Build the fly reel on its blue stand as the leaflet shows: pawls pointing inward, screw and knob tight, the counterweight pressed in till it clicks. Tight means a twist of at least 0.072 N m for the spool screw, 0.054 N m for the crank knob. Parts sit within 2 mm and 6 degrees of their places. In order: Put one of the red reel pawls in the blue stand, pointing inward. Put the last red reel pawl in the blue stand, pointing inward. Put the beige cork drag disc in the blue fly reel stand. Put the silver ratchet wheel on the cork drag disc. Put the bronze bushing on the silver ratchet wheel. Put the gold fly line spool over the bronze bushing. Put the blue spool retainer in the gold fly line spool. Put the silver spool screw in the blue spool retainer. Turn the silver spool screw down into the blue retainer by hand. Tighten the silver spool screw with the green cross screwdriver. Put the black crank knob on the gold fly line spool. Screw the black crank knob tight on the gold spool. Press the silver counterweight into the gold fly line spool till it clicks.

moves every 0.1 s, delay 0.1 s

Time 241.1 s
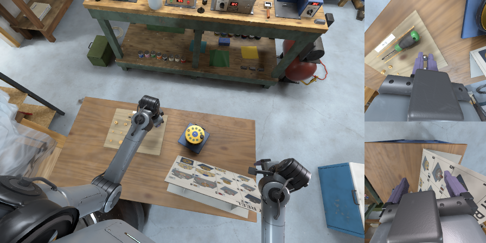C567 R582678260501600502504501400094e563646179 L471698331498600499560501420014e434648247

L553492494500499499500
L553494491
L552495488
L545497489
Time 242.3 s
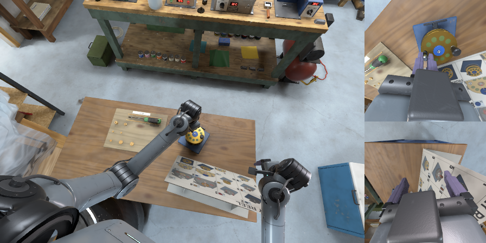C567 R582678260501600502504502400094e563646179 L511698324499600499561500421014e448645257

hold
L500501500
L499503500
L499504500
L500505499
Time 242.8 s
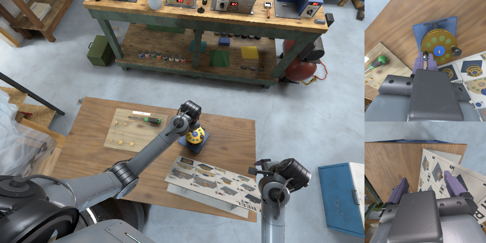C567 R582678260501600502504502400094e563646179 L511699324499600499561500421014e448645257

L500504499
L500503500
L500503500
L500503500
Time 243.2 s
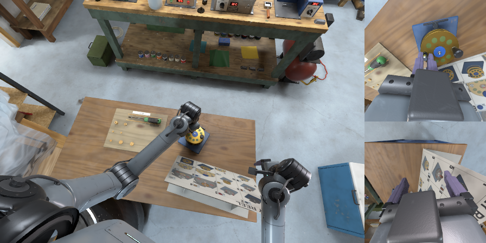C567 R582678260501600502504502400094e563646179 L511700324499600499561500421014e448645257

L500503500
L500502500
L500502500
L500502500
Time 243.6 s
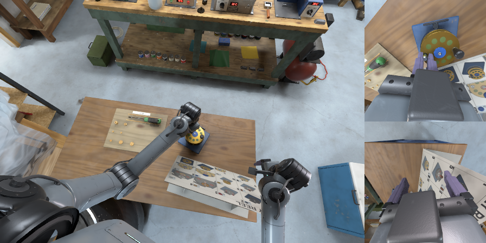C567 R582678260501600502504502400094e563646179 L511701324499600499561500420014e448645257

L500502500
L500503501
hold
hold
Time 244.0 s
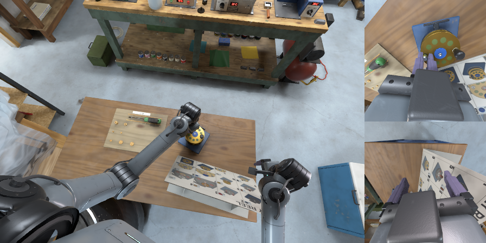C567 R582678260501600502504502400094e563646179 L511702324499600499561500420014e448645257

L500500500
hold
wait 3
L500500500500500500514
hold
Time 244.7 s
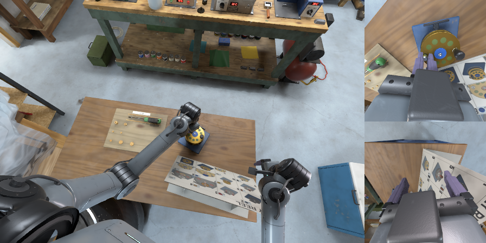C567 R582678260501600502504502400094e563646179 L511702324499600499561500420014e448645257

hold
hold
hold
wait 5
Le503499503
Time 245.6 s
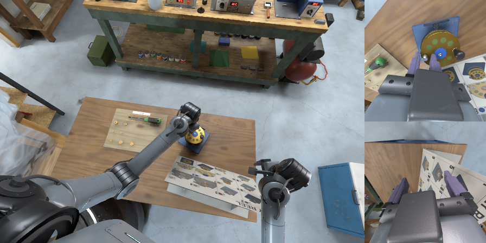C567 R582678260501600502504502400094e563646179 L511702324499600499561500420028e448645257

L500494499
L501486498
L498480500
L496477502
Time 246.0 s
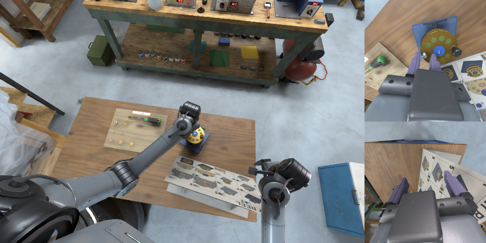C567 R582678260501600502504502400094e563646179 L511698324499600499561500420028e448645258

L492479506
L487482510
L481486513
L476490516
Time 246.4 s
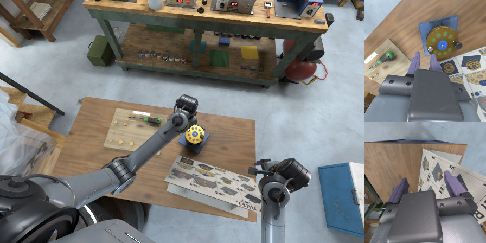C567 R582678260501600502504502400094e563646179 L506689327499600499561500421028e445645260

L469495519e489499507
L466498522e489499507
L471499520e493500504
L479499513
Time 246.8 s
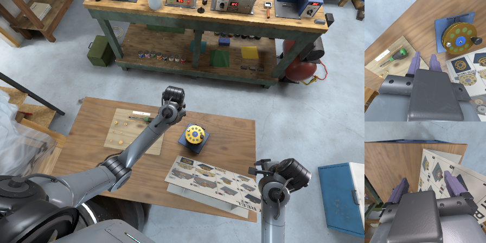C567 R582679260501600502504502400094e562646179 L493687336499600499561500421028e441645263

L487499507
L493499504
L497500502
hold
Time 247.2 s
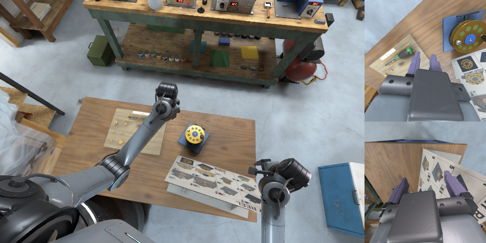C567 R582678260501600502504502400094e563646179 L488686339499600499561500420028e439645263

L500500500
hold
hold
hold
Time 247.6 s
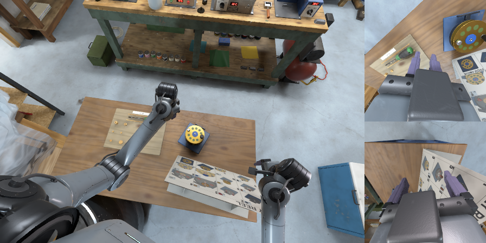C567 R582678260501600502504502400094e563646179 L488686339499600499561500420028e439645263

hold
hold
hold
hold
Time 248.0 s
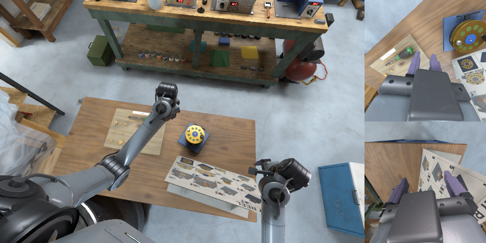C567 R582678260501600502504502400094e563646179 L488686339499600499561500420028e439645263

done
